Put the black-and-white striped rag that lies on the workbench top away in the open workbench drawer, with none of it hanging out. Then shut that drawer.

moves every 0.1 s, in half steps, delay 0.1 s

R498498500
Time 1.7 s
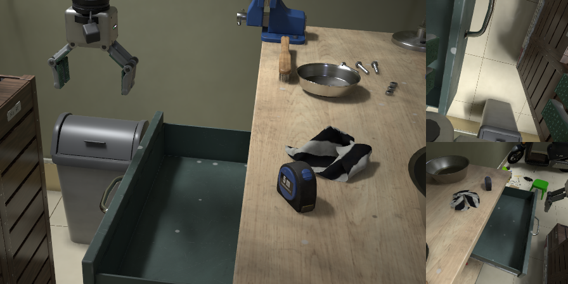C527 R452601494499600500401499511112

R507498498500504498500
R519496496503512497500
R534494494505520495500
R549494493506528493500
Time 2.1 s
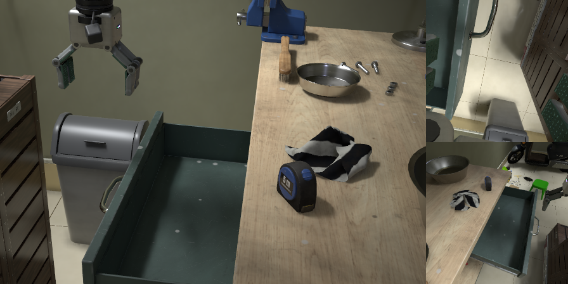C527 R454601494501600501401501516112

R559494494506532493500
R563494493506534491500
R565494493506536491500
R566492491507536489500
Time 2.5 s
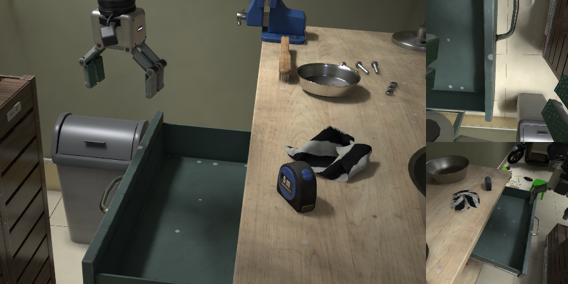C527 R467600493506600504408504539112

R566492491507536489500
R564492491507536489500
R565494493507534489500
R565494493506534491500
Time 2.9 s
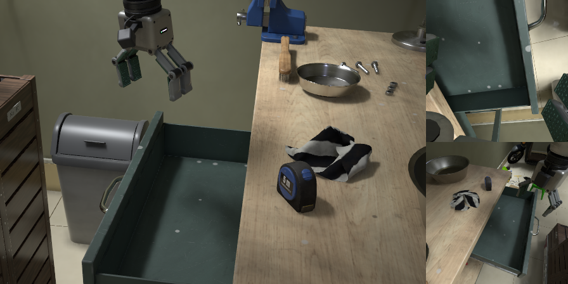C527 R481600492514599506422507562112

R565492493506536491500
R565492493507536489500
R566492491507536489500
R564494491507534489500
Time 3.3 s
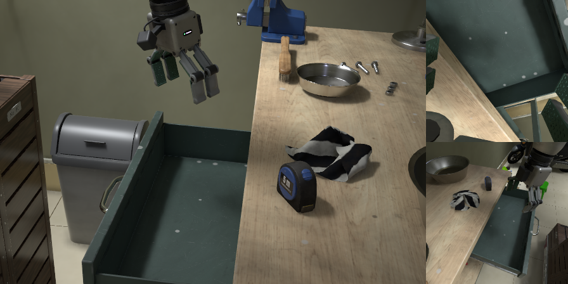C527 R496599490521598506441508580112

R564494491507534489500
R564492491507536489500
R565492493506536491500
R565492493506536491500
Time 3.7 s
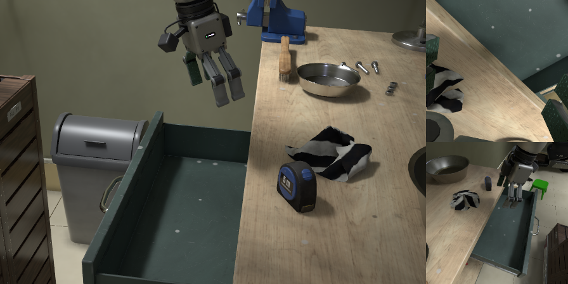C527 R510598489528596504464506593112

R566492491507536489500
R564494491507534489500
R562494492504534491500
R560492492504534491500
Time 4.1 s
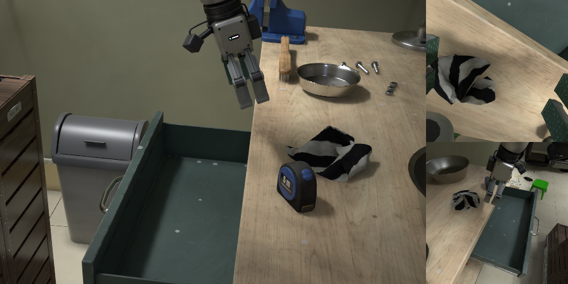C527 R524597488534594501490503599112

R551492494504528491500
R539494493504520493500
R522496495501512494500
R507496498500506498500
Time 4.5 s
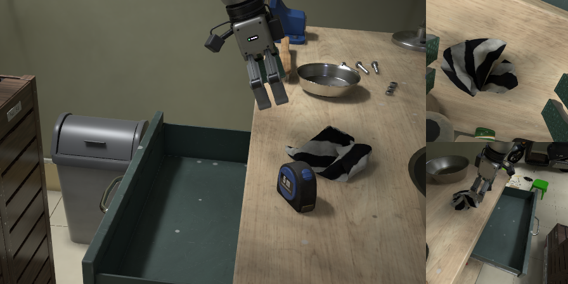C527 R534597486538592496508500600112

R500496500
hold
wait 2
R497496497
R495494497
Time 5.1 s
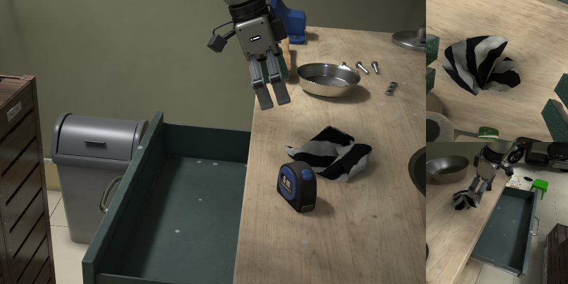C527 R535597487539592496510500600112

R495494497
hold
hold
R515506496
R535514492
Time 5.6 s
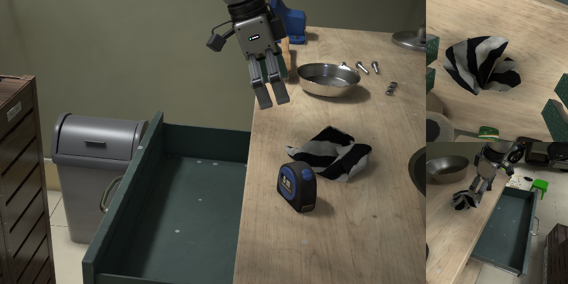C527 R534596486539592496510500600112

R559528487
R570536484500500498500
R565544485
R554544488
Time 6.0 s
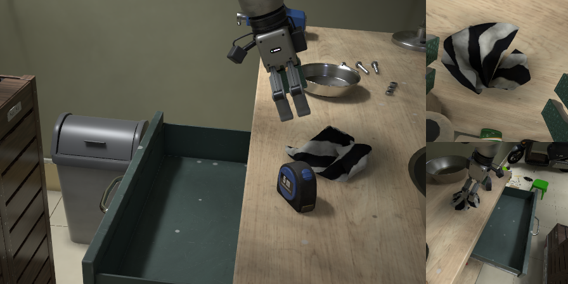C527 R545602484538592496510500600112

R541544491500500498500
R532544493
R524540495
R517532498
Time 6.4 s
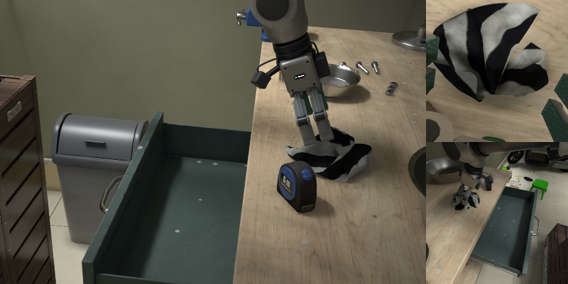C527 R555612482538592496510500600112

R507516498
R500504498
hold
R498496500500500500460
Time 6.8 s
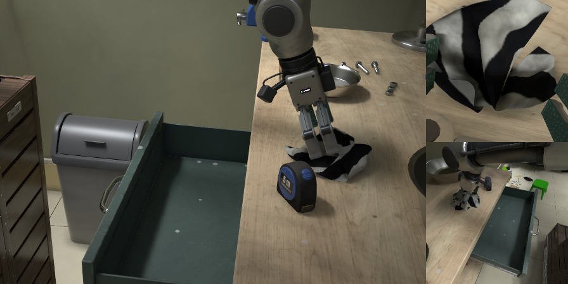C527 R558617482539592496510500600112

R498496500500500500460
R498496500500500498460
hold
R496496499500500500460
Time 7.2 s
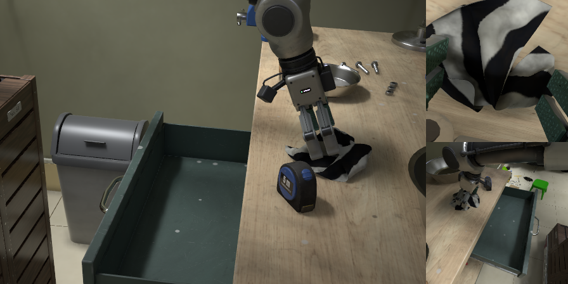C527 R558617482539592496510500600089

R496498499500500500460
R498498500500500500460
R499496498500500500490
R496496499500500500490
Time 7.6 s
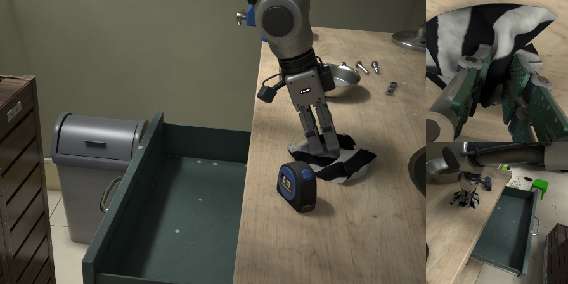C527 R558617482539592496510500600020

R496496499500500500490
R498496500500500500490
R498498500500500500490
R498496500500500500494
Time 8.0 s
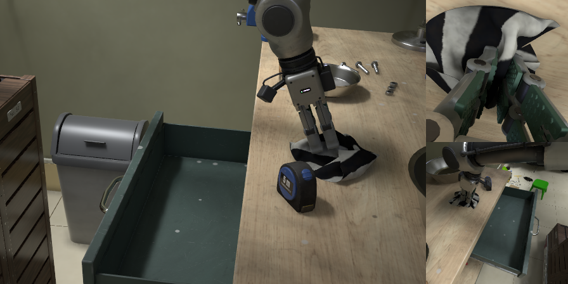C527 R558617482539592496510500600010

R496496499500500500495
R496496499500500500495
R499496498500500500495
R499496498
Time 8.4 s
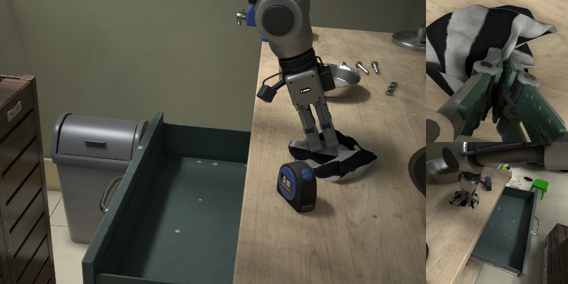C527 R558617482539592496510500600003

hold
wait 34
R485480501
R471460499501500502500
R451436498501500504500
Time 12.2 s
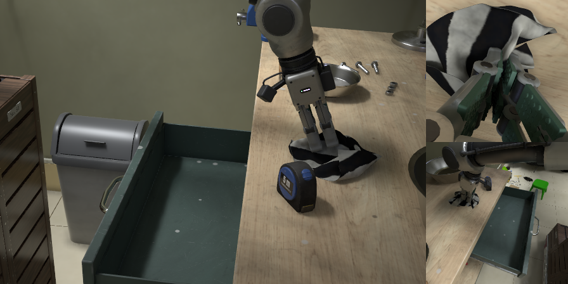C527 R557616482539592496510500600003

R436430499502500507500
R419430501502500509500
R407442500501500513500
R395460499501500521500
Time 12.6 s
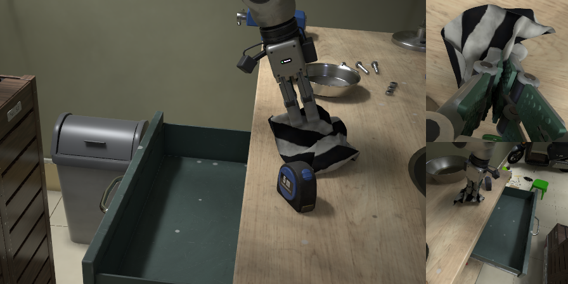C527 R545603482535593497510500600003

R389480498504500528500
R387498499505500530500
R388508502503500530500
R391512500504500528500
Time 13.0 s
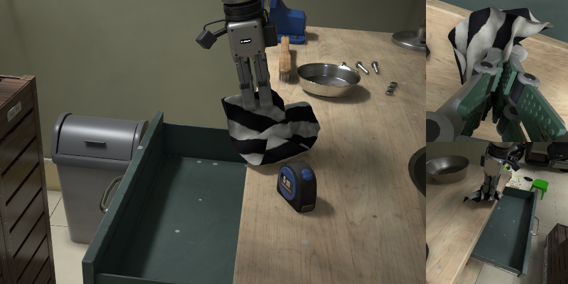C527 R523598482520598498510499600003

R398514498502500525500
R416510498503500521500
R440506500503500515500
R467504498
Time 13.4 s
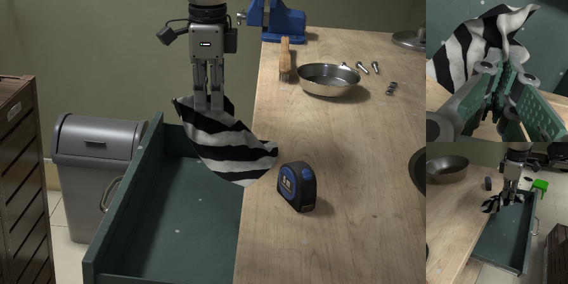C527 R503601483504600500510500600003

R488500499
R496498499500500502500
R498498500500500502500
hold
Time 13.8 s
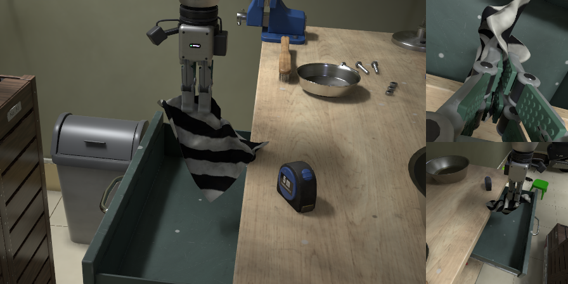C527 R499601483501600500510499600003

hold
hold
hold
hold
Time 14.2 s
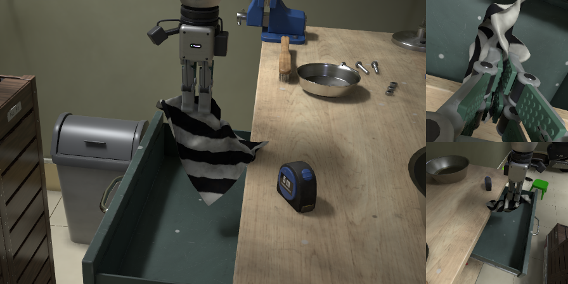C527 R499601483500600500510500600003

hold
hold
R499496498
hold
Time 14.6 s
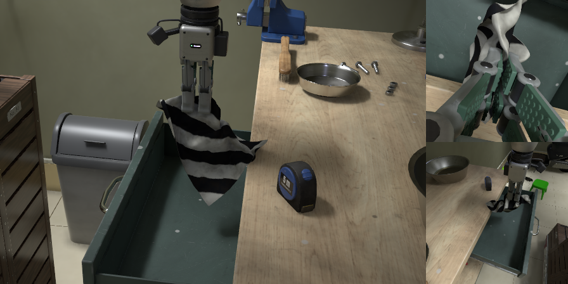C527 R499602483500600500510500600003

hold
hold
hold
hold
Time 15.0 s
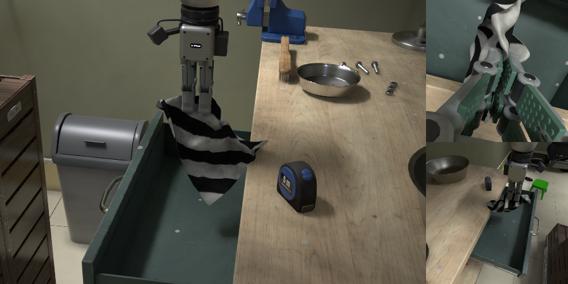C527 R499601483500600500510500600003

hold
hold
hold
R490516498
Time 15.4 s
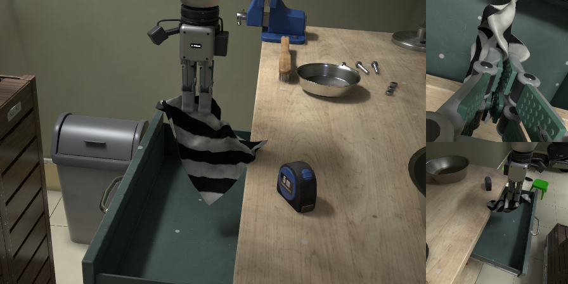C527 R499601483500600500510500600003

R482536498
R478562497
R479578495500500502500
R483594496
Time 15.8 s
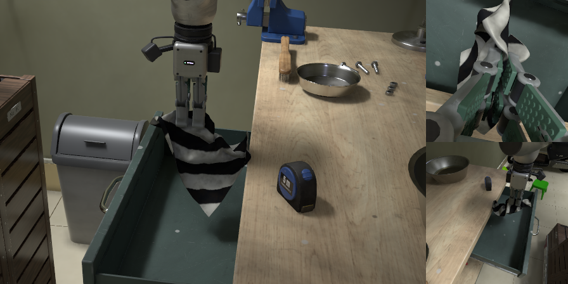C527 R496611482500600500510500600003

R490598498
R496596499
R500588498
R502578499
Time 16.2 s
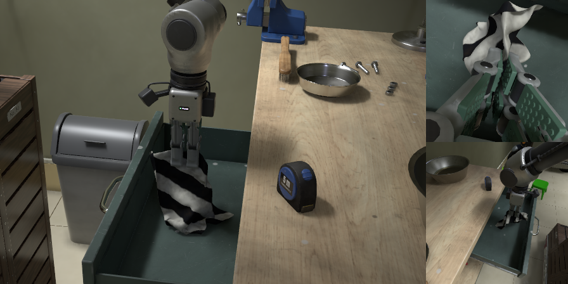C527 R495632482499600500510500600003

R505566497
R507560498
R509556498
R506548499
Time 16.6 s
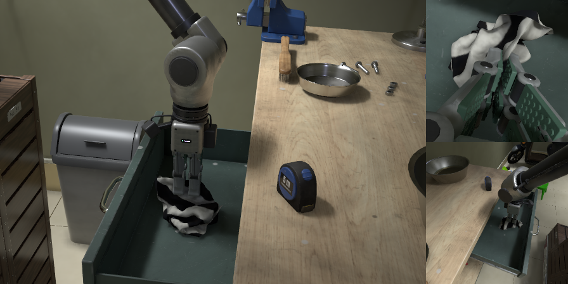C527 R496646482499600500510500600003

R505536497
R502518499
R500504498
hold
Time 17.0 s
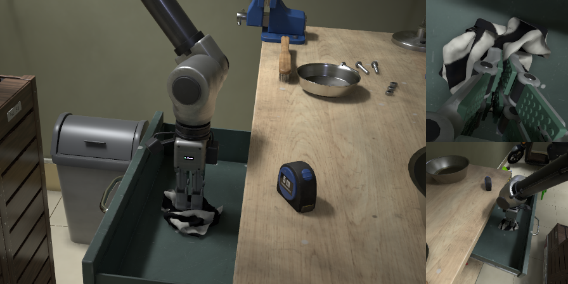C527 R497653482499600500510500600003

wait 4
R498498500500500500540
R498498500500500500540
R498498500500500498540
R498496500500500498540
R498496500500500500540
R498496500500500500540
